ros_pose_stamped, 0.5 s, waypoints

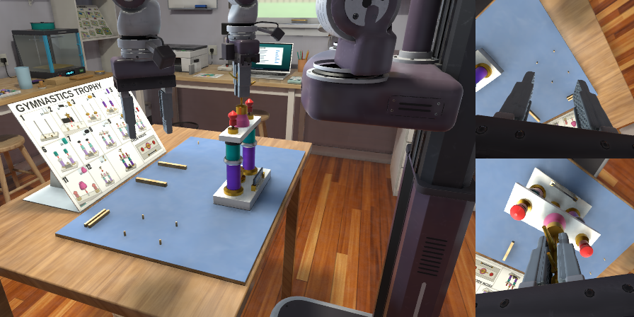R 309 -8 283, 0 -1 -100, -67 75 0, 13. L 381 293 275, 0 0 -100, 71 70 0, 53. Base. Camera 41 790 471, 30 -86 -40, -94 -33 0
right_pose: {position: {x: 0.3092, y: -0.0076, z: 0.2827}, orientation: {x: 0.357, y: -0.934, z: 0.002, w: 0.001}}
right_gripper: {position: 0.0132}
left_pose: {position: {x: 0.3809, y: 0.2929, z: 0.2752}, orientation: {x: -0.385, y: -0.923, z: 0.000, w: 0.000}}
left_gripper: {position: 0.0527}
base: {forward: 0.0000, left: 0.0000, turn_left: 0.000}

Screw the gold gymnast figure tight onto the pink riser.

right_pose: {position: {x: 0.3094, y: -0.0072, z: 0.2826}, orientation: {x: -0.058, y: -0.998, z: 0.000, w: 0.001}}
right_gripper: {position: 0.0000}
left_pose: {position: {x: 0.3812, y: 0.2924, z: 0.2759}, orientation: {x: -0.385, y: -0.923, z: -0.001, w: 0.000}}
base: {forward: 0.0001, left: 0.0000, turn_left: -0.001}
